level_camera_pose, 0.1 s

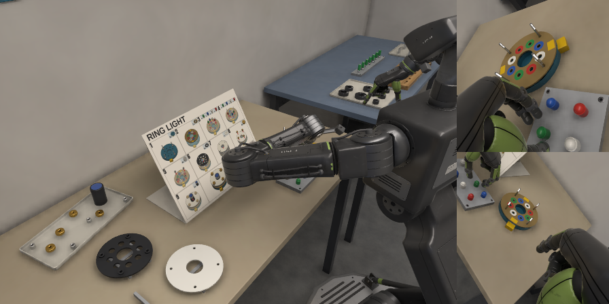R 555 575 1176, -1 100 -1, -98 -1 22, 72, tips 15 -12 123, 15 105 124, 7 44 75, -10 40 66, -21 39 60. L 247 728 1036, 0 100 0, 10 0 -99, 28, tips 15 -25 125, 24 -68 125, 7 -69 126, -10 -41 66, -22 -39 59. Base. Camera 1614, -1 55 83, 100 2 0
R639644544499600499402499522072t500500500i500500500m500500500r500500500l500500500 L562682509500600500510500401028t500500500i500500500m500500500r500500500l500500500 B500500500

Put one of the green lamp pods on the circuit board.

Rt501500500i500500501 L562684509500600500510500400029i500499501l501500501
